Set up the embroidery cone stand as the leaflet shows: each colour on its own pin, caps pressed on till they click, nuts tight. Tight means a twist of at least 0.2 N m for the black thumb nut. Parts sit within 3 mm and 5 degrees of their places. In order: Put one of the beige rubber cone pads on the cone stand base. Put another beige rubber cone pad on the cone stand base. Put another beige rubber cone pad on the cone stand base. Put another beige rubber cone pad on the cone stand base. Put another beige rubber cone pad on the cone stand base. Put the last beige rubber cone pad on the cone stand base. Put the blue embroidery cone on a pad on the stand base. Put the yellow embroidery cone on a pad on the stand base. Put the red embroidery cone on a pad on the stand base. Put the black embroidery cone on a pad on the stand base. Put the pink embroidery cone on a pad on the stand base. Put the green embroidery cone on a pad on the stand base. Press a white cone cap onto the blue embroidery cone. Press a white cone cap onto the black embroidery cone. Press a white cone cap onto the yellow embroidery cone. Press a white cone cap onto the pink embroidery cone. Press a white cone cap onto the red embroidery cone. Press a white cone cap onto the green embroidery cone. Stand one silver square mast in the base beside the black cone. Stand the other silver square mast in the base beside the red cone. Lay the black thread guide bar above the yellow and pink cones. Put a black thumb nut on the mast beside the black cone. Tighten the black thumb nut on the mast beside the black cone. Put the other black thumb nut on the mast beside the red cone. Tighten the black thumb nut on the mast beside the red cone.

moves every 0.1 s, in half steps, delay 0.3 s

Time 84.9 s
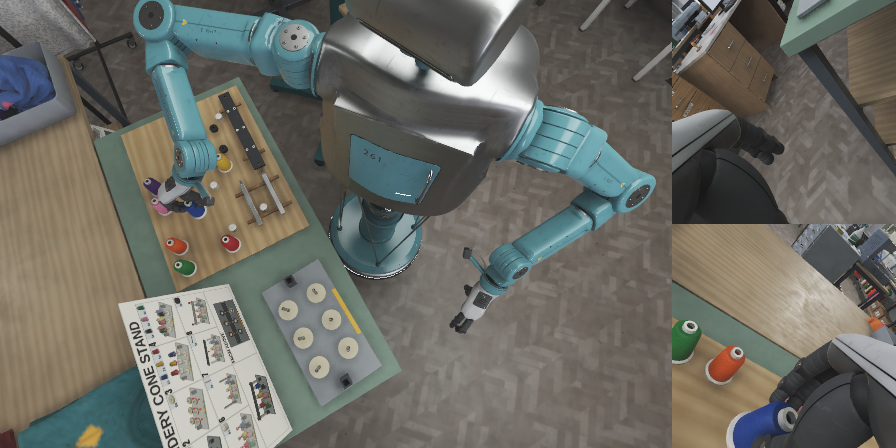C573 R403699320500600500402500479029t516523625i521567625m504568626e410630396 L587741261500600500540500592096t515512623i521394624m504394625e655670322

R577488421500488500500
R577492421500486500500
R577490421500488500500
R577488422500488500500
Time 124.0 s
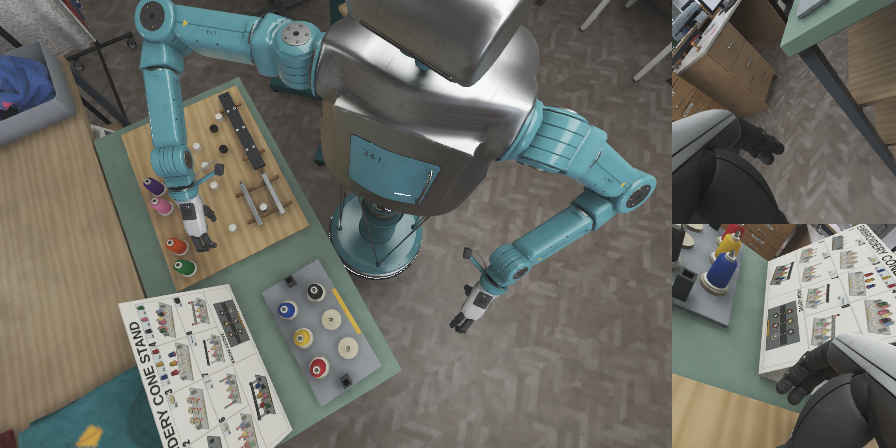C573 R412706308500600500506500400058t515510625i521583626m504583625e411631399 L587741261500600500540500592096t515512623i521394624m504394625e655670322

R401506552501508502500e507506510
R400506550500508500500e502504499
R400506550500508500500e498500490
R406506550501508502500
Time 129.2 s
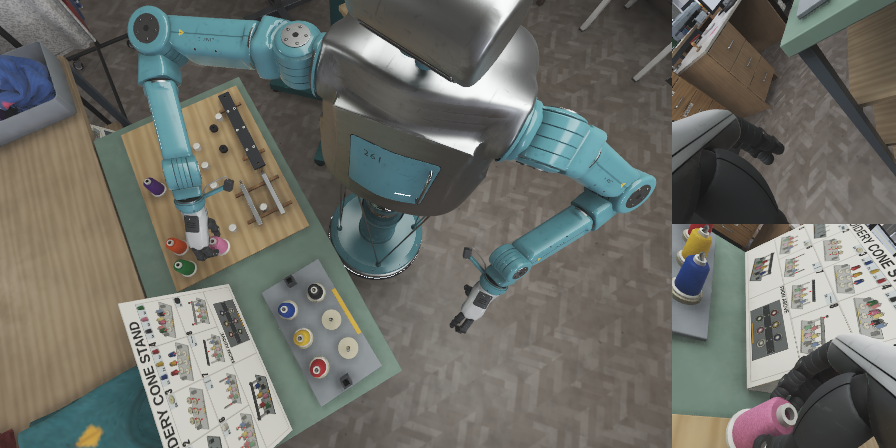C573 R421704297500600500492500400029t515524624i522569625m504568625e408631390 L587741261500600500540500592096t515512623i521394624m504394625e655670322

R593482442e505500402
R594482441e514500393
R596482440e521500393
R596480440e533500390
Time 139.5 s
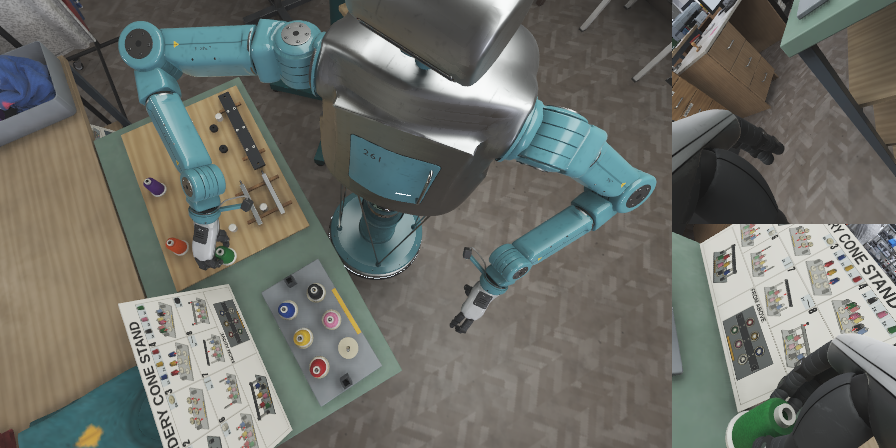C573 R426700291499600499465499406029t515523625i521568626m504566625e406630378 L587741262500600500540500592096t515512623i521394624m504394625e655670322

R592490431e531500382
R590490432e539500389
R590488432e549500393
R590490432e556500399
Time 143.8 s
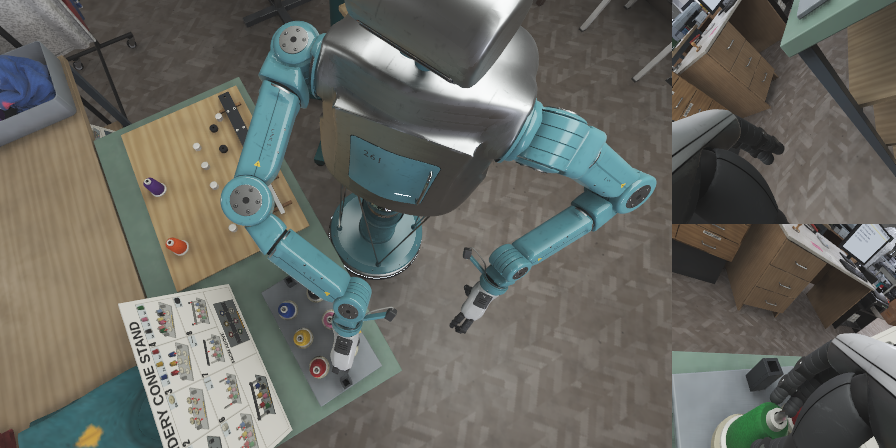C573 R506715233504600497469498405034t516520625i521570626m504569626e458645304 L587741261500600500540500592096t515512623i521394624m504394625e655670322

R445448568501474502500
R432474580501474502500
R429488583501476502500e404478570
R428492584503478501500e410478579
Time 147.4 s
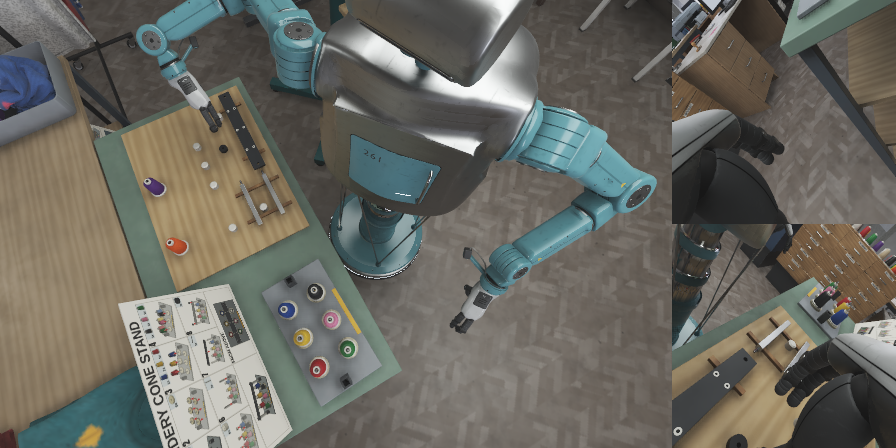C573 R405700393500600498558498419053t516513624i521581625m504581626e450640441 L587741261500600500540500592096t515512623i521394624m504394625e655670322

R484564542
R491550519504496500500
R498526505
R499508503
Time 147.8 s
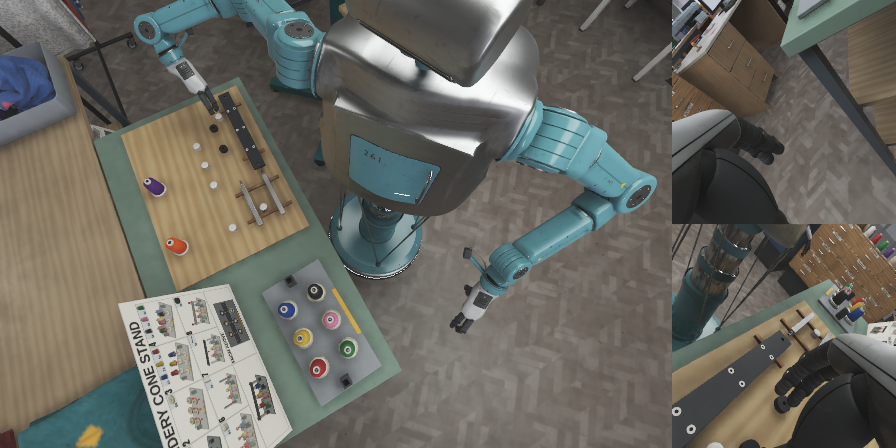C573 R397710414500600498563498422053t516513624i521581625m504581626e445643438 L587741261500600500540500592096t515512623i521394624m504394625e655669322

hold
hold
R501516502t499503500i500497500m500497499
R501532502i500499500m500499499
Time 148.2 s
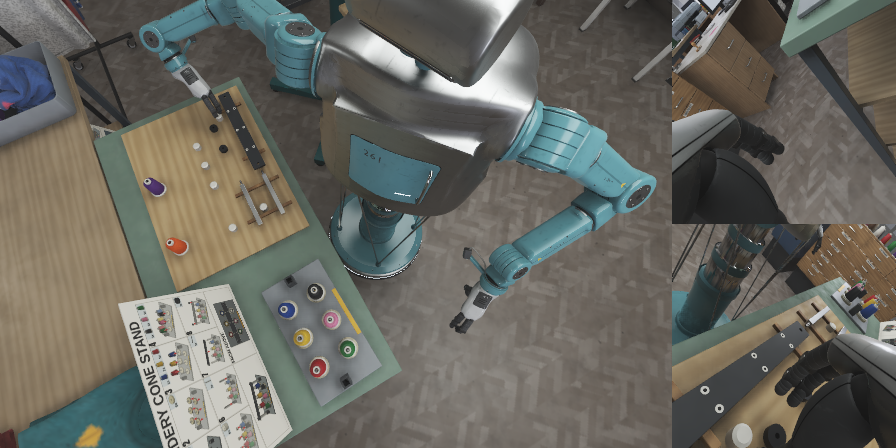C573 R396716416500600500564500424053t516513624i521581625m504581626e443646436 L587741261500600500540500592096t515512623i521394624m504394625e655670322

R501550502t500507500i499496500m500498500
R503558501t500503500i500496500m500497500
R503552501t500503500i500497500m500499500
R501536502t500500501m500498500
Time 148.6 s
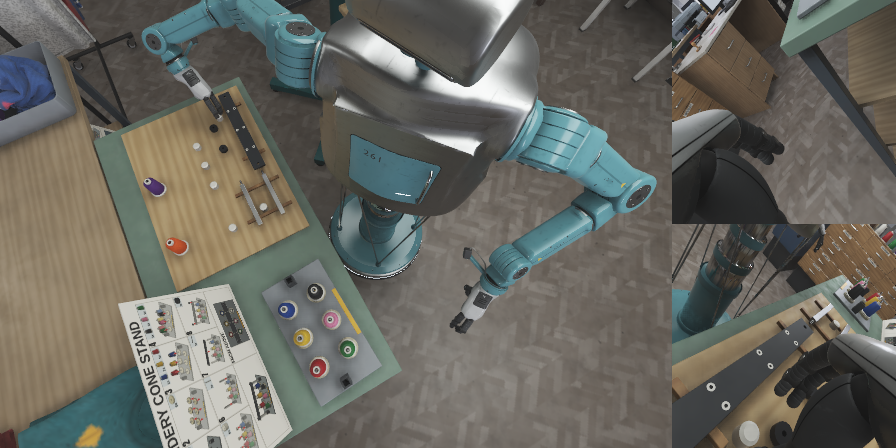C573 R396720417500600500564500423049t515515624i521579625m504579625e442647435 L587741261500600500540500592096t515512623i521394624m504394625e655670322

R500518500t500502500i500498500
Rt500507499i500495499m500497499
R500500500t500499500i500499500m500499500
Rt500498500i500501500
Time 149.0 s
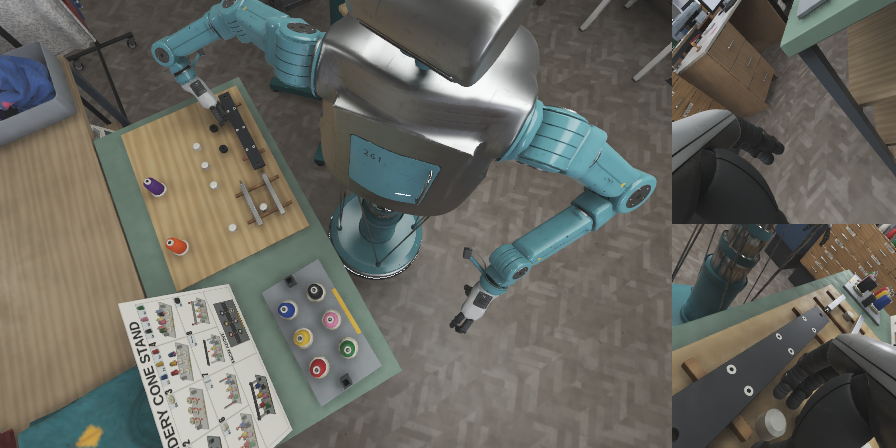C573 R396729417500600500564500423043t515518624i521576625m504577625e440653432 L587741261500600500540500592096t515512623i521394624m504394625e655670322

Rt500500501i500499501m500499501
Rt500504500i500496500m500496500
Rm500495500
Rt500505500i500495500m500495500
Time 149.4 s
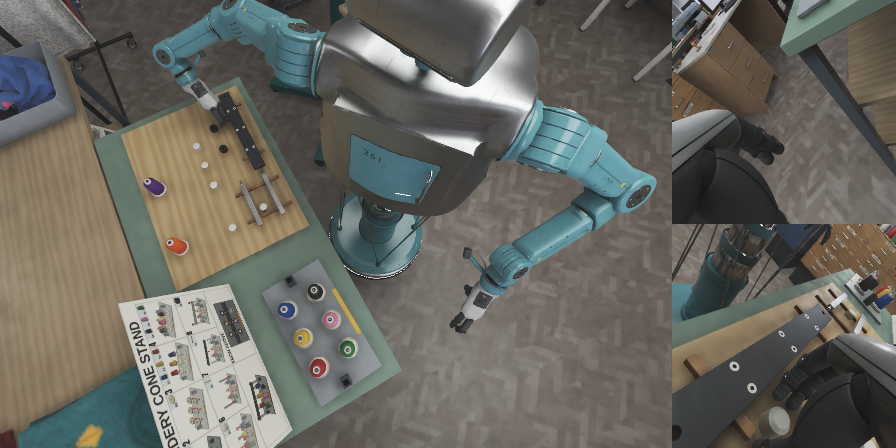C573 R396731417500600500564500423040t515520624i521574625m504575625e440653431 L587741261500600500540500592096t515512623i521394624m504394625e655670322

Rt500504500i500496500m500495500
Rt500504500i500496500m500495500
Rt500504500i500495500m500495500
Rt500504500i500496500m500495500
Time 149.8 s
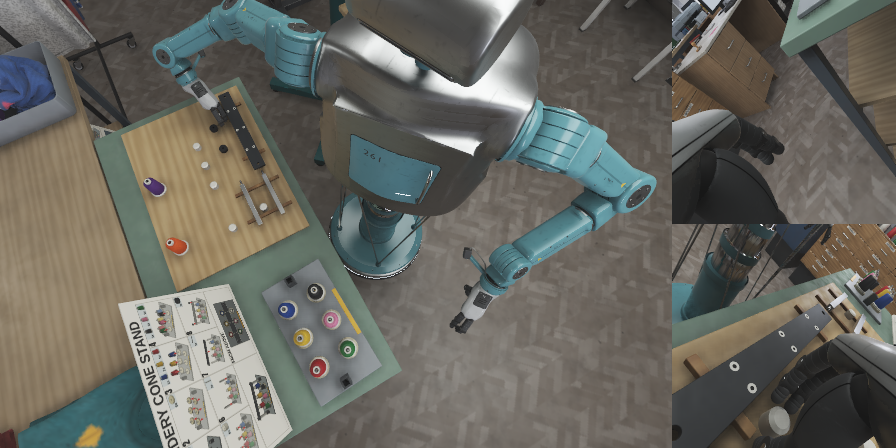C573 R396731417500600500564500423033t515523624i521570625m504571625e440653432 L587741261500600500540500592096t515512623i521394624m504394625e655670322

Rt500504500i500495500m500495500
Rt500504500i500495500m500495500
R500498500t500499500i500497500m500495500
R500482500t500505499i500498499m500499499
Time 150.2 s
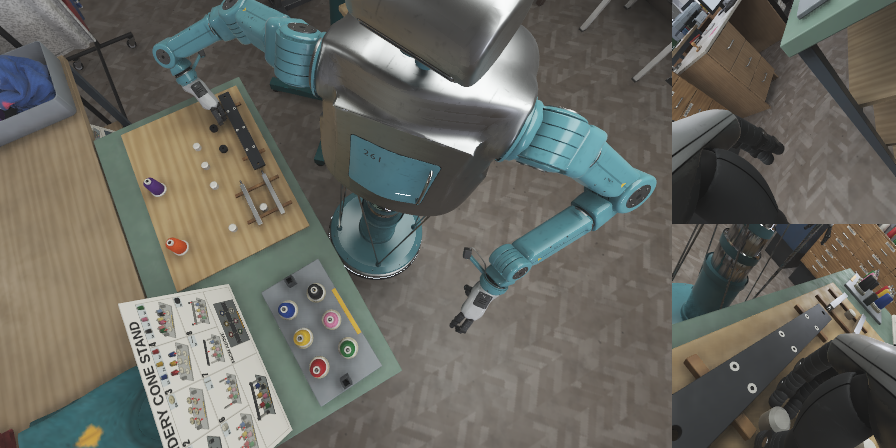C573 R396731417500600500564500423021t516528624i521564625m504565625e440653432 L587741261500600500540500592096t515512623i521394624m504394625e655670322

R504464494t501513496i499494497m500498498
R517462464t502522493i499490496m501496497
R531470432t502521493i499488496m501494498
R537476410m501493497
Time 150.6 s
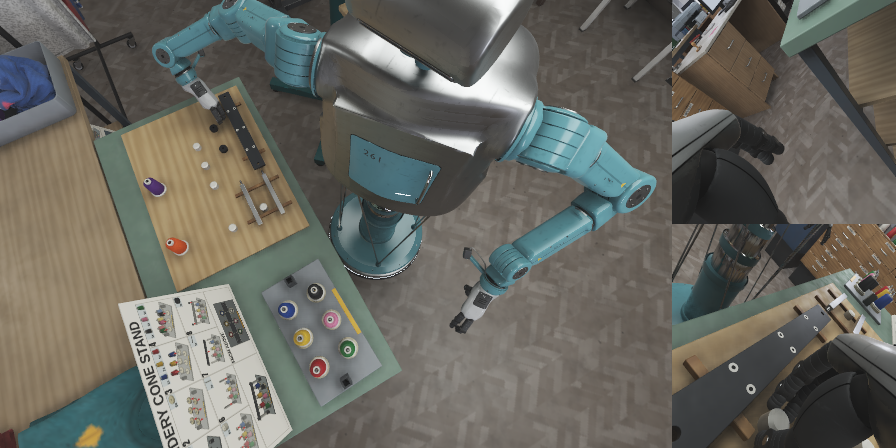C573 R396729417500600500564500423018t515528625i521561625m504561626e441652432 L587741261500600500540500592096t515512623i521394624m504394625e655670322

R540480402
R543482398t501518494m500492497
R545482398
R543482398
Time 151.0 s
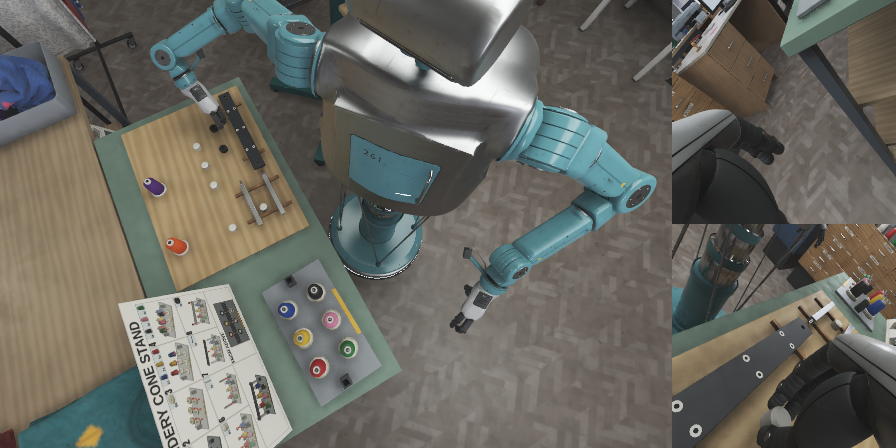C573 R402722405500600501564501424015t516532624i521561625m504562625e446649437 L587741261500600500540500592096t515512623i521394624m504394625e655670322

R543484398
R545486398
R545486398
R545484398e466504478
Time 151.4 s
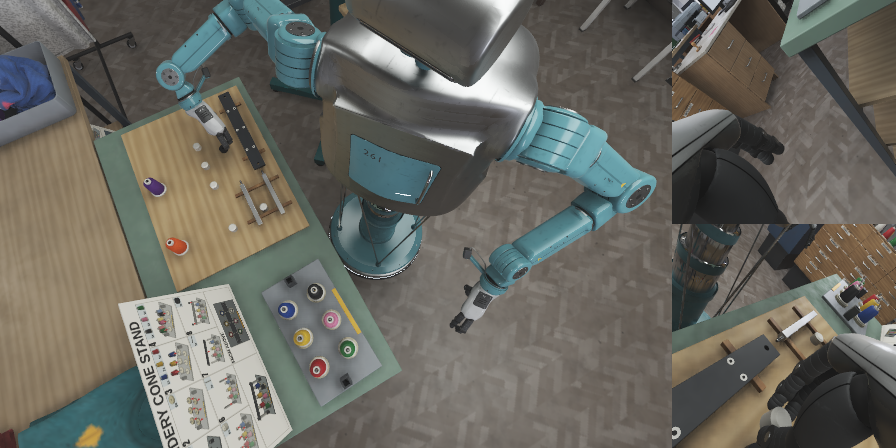C573 R410719384500600501564501423014t516532624i521561625m504562625e446648437 L587741261500600500540500592096t515512623i521394624m504394625e655670322

R543482398e459504470
R542482401e451498463
R543484403e439478455
R544484402e423452438
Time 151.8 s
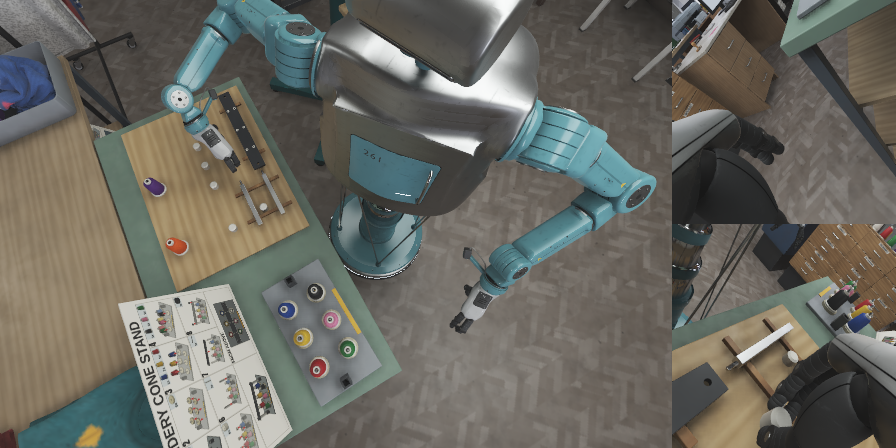C573 R419716365500600501564501423014t516532624i521561625m504562625e440648434 L587741261500600500540500592096t515512623i521394624m504394625e655670322

R544482400e415436420
R542482396e417436399
R539484395498500501500e428446390
R542486396e443462385
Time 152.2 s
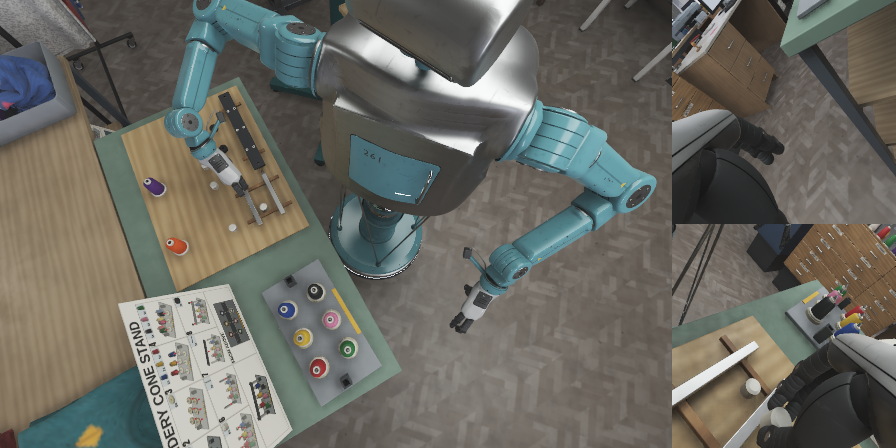C573 R429712341500600501564501423014t516532624i521561625m504562625e427643423 L587741262500600500540500592096t515512623i521394624m504394625e655670322

R544488396e458474383
R545486398e469484385
R547484399
R545482399
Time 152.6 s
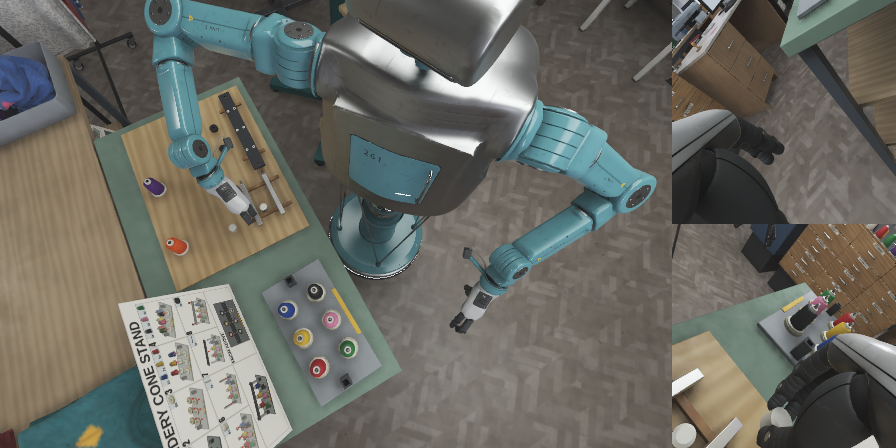C573 R438708320500600501564501423014t516532624i521560625m504562625e411632401 L587741261500600500540500592096t515512623i521394624m504394625e655670322

R544480400
R544480400
R544482400
R544482400e522488396
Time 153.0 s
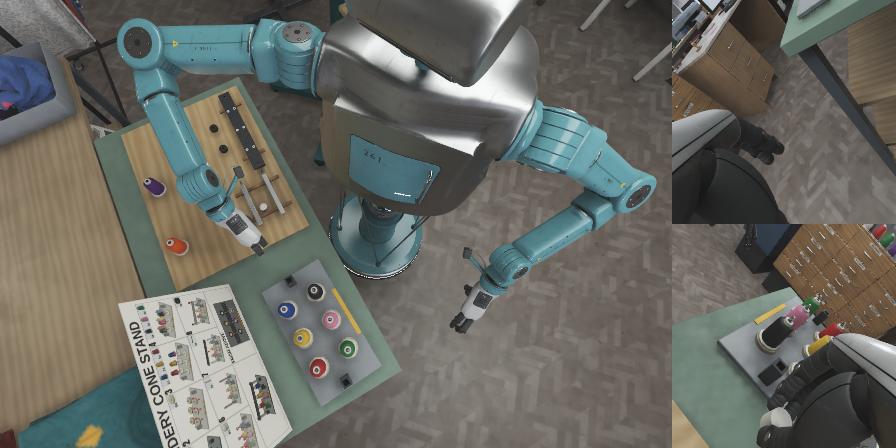C573 R447705298499600501564501423014t516532624i521560625m504562625e406628376 L587741262500600500540500592096t515512623i521394624m504394625e655670322

R542484401e530488399
R542486401e537494405
R542492412e538502418
R531512441e531512441
